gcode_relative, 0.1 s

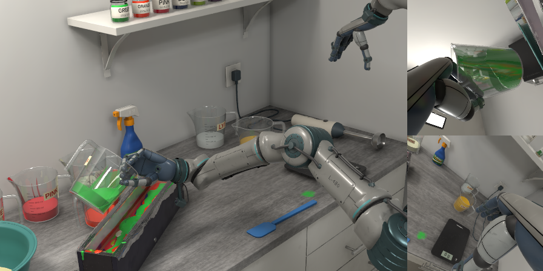R 570 -164 412, 0 0 -100, 99 13 0, 93, tips 15 -10 122, 21 103 119, 4 105 123, -13 105 119, -28 101 98. L 633 500 230, -48 87 11, -84 -41 -35, 0, tips 16 -40 121, 22 -52 120, 4 -55 123, -12 -60 119, -27 -57 107. Camera -519 1003 854, 78 -49 -38, -55 -84 -4

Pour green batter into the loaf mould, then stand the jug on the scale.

T2 M100 (middle) 0.4 1.0 -0.9
T2 M100 (ring) -0.4 1.1 -0.3
